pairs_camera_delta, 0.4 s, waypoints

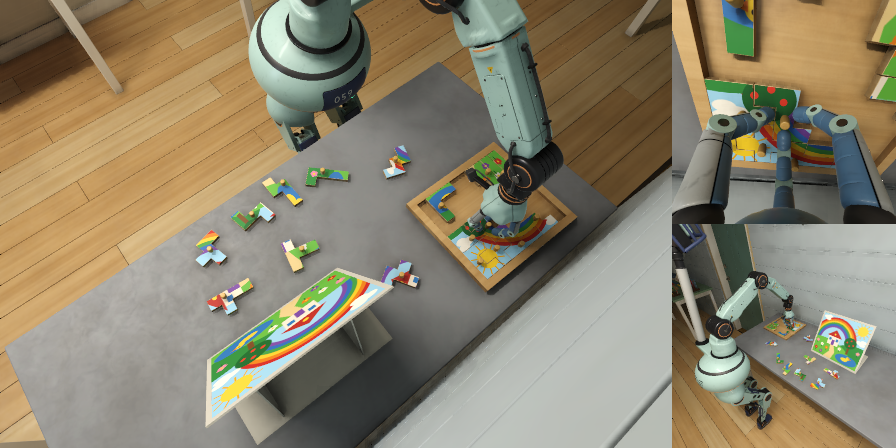R 352 1 983, 1 42 91, 97 -23 9, 26, tips 0 -21 146, 18 10 146, -18 10 146. Base. Camera 932, -2 -42 -91

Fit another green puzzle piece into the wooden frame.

position x=-6 y=-14 z=-27 grip=+1 thumb thumb_x=+0 thumb_y=+0 thumb_z=+0 index index_x=+0 index_y=+1 index_z=+1 middle middle_x=+0 middle_y=+0 middle_z=+0 | base forward=+0 left=+0 turn_left=+0.0
